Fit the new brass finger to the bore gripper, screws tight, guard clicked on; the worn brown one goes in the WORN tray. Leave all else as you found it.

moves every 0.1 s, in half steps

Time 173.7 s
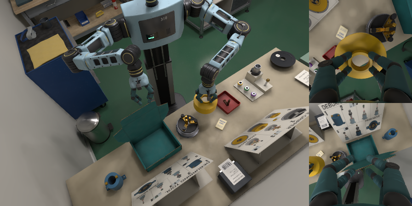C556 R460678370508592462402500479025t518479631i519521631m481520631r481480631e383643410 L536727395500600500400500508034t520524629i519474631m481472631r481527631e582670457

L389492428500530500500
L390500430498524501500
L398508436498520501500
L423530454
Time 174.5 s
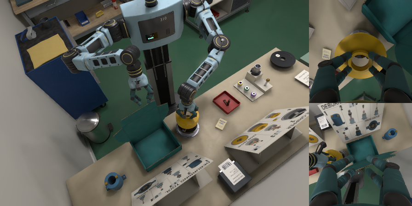C556 R459678370508592462402500479025t518479631i519521631m481520631r481480631e383643410 L510737379500600501404500527034t520524629i519474631m481472631r481527631e556673440

L505560503
L503540503
hold
hold
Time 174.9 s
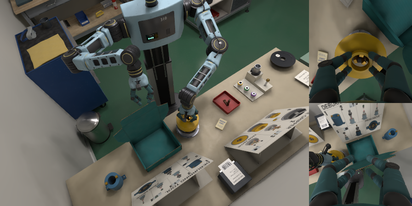C556 R460678370508592462402500479025t518479631i519521631m481520631r481480631e383643410 L511746379500600501404500527034t520524629i519474631m481472631r481527631e554676441

L501498504
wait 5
L503496503
hold
hold
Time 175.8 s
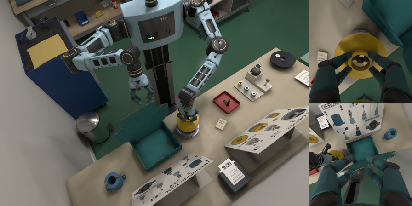C556 R460678370508592462402500479025t518479631i519521631m481520631r481480631e383643410 L511746379500600500404500527034t520524629i519474631m481472631r481527631e554676441

L501498504
hold
L501500504
L501514504t498465482i501553460m501554460r501447461
L501528504
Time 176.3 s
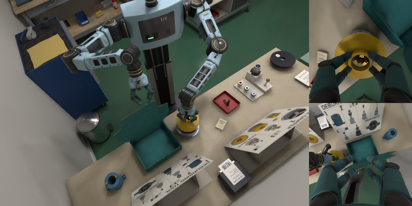C556 R460678370508592462402500479025t518479631i519521631m481520631r481480631e383643410 L511747379500600500404500527034t519524630i519474631m481472631r481527630e554677441

L501538504
L501538504498498501500i501553461m501554461r501447462
L501532504
L501526504
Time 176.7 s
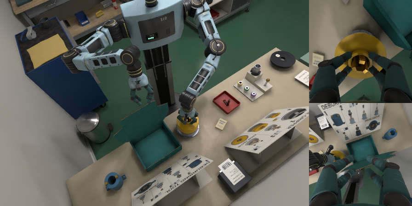C556 R460678370508592462402500479025t518479631i519521631m481520631r481480631e383643410 L511754379500600500403500526034t519525630i519474631m481472631r481527630e552679441

L501520504
L501522504
hold
Lt500464480m500554462
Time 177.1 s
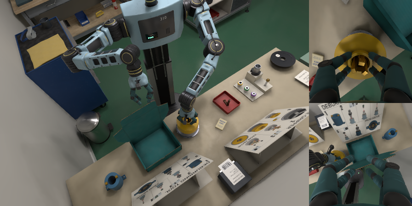C556 R459678370508592462402500479025t518479631i519521631m481520631r481480631e383643410 L511754379501600499404501526034t519524630i519474631m481472631r481527630e551680441

L502512506
L502504506
L501496504501500502500
L501488504
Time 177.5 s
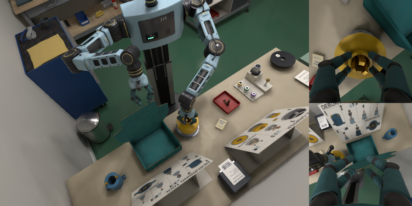C556 R460679369508592462402500479025t518479631i519521631m481520631r481480631e383643410 L511754379501600500404501527034t520524629i519474631m481472631r481527630e551680441

hold
hold
hold
Lt498472487i500544475m500545475r500455475
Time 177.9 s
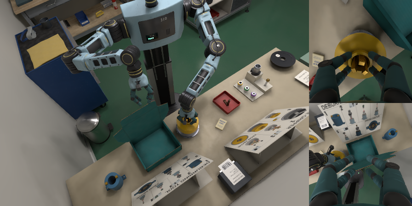C556 R460678369508592462402500479025t518479631i519521631m481520631r481480631e383643410 L511754379501600500404501527034t520524629i519474631m481472631r481527630e552680441

Lt499490497i500517495m500517495r500483495
Lt500501500i500499500m500499500r500501500
Lt500503500i500497500m500497500r500503500
Lt500504500i500496500m500496500r500504500
Lt499509501i500492500m500493500r500507500
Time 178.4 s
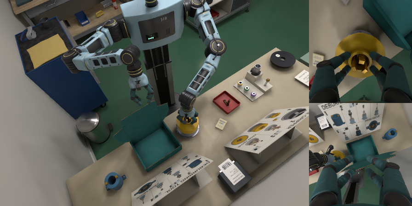C556 R460678370508592462402500479025t518479631i519521631m481520631r481480631e383643410 L511753379500600499404500527042t520528630i519470631m481468631r481531631e553679441

Li500492500
Li500495500m500497500r500504500
Li500499500
hold
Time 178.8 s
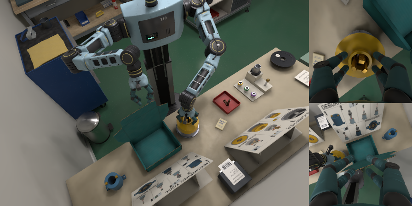C556 R460678370508592462402500479025t518479631i519521631m481520631r481480631e383643410 L511753379500600499404500526056t519536631i519463631m481463631r481536631e552679441

hold
hold
L501494504
L503472503
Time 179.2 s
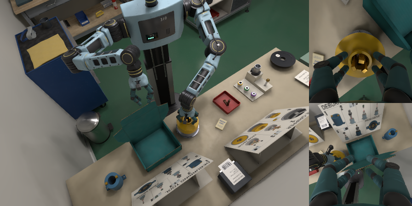C556 R460678370508592462402500479025t518479631i519521631m481520631r481480631e383643410 L511753379500600499404500527056t519536631i519464631m481463631r481536631e553679441

L503444505
L511422518496500501500
L520418534490500503500
L538432556483500505500e598490548
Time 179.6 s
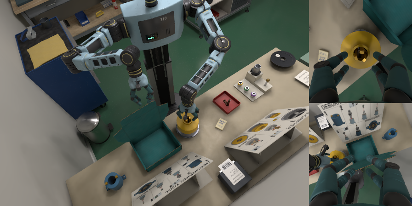C556 R459678370508592462402500479025t518479631i519521631m481520631r481480631e383643410 L512742381499600497404500527056t519536631i519464631m481463631r481536631e560675442

L550450578475500507500
L558464592471500508500
L560470598471500508500
L560472598472500510500
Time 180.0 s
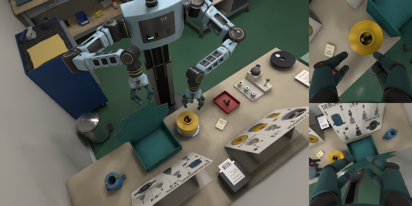C556 R460678370508592462402500479025t518479631i519521631m481520631r481480631e383643410 L521734394495598480404501527056t519536631i519464631m481463631r481536631e580674457

L559472596472500510500
L559472596471498508500
L559474594471498508500
L552478585473500507500
